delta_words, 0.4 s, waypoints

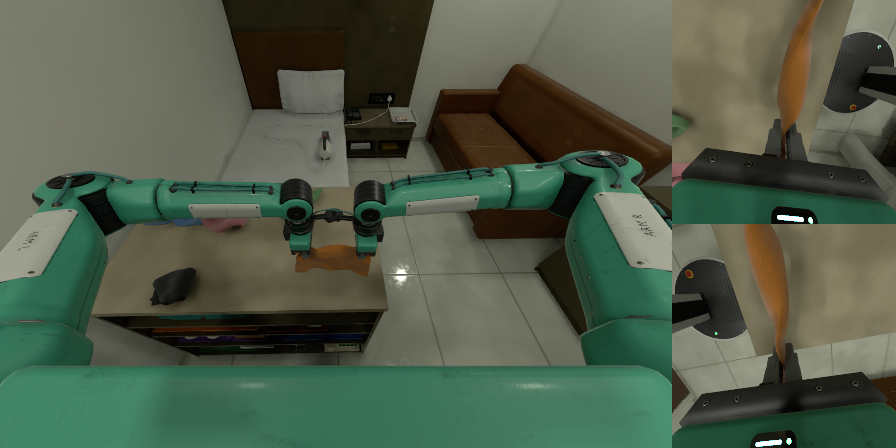R 74 549 345, 0 100 0, 0 0 100, 5. L -85 548 348, 0 100 0, -1 0 -100, 8. Base. Head 0 50. Camera 1509, 0 77 64, 100 0 0

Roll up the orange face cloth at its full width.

R up 1 near 1 tipaway 0 close 5 L up 1 near 1 tipaway 0 close 4 B543549510
